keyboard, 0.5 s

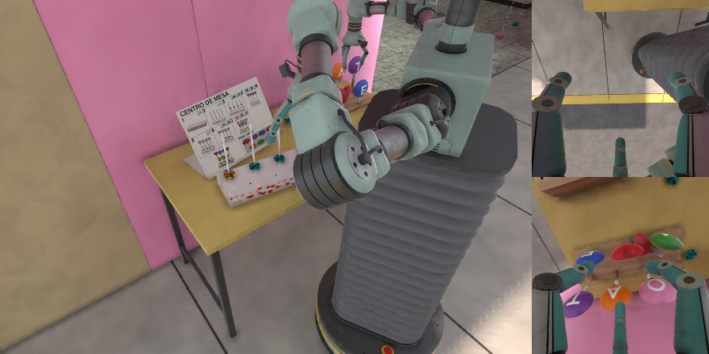R 366 720 1602, 1 100 0, -99 1 15, 83, tips 0 -49 147, 43 25 147, -43 25 147. L 76 443 630, 0 100 0, 45 0 89, 142, tips 0 82 147, 71 -41 147, -71 -41 147. Base. Camera 988, -3 66 75, 100 4 0

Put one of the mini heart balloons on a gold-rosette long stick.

R> a15 f73 s10 q11 j1
